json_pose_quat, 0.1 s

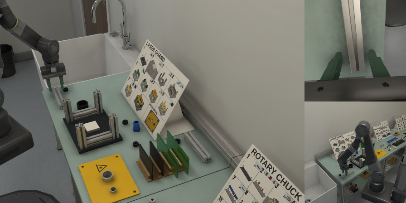R 406 21 931, 0 0 -100, -92 38 0, 47. Base. Camera -377 -1413 1923, 59 58 -57, 70 -72 -1
{"arm": {"position": [0.406, 0.021, 0.931], "rotation": [0.002, 0.556, -0.831, -0.001], "gripper": 0.047}, "base": [0.000, 0.000, 0.000]}

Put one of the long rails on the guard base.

{"arm": {"position": [0.406, 0.020, 0.907], "rotation": [0.002, 0.560, -0.829, -0.001], "gripper": 0.042}}
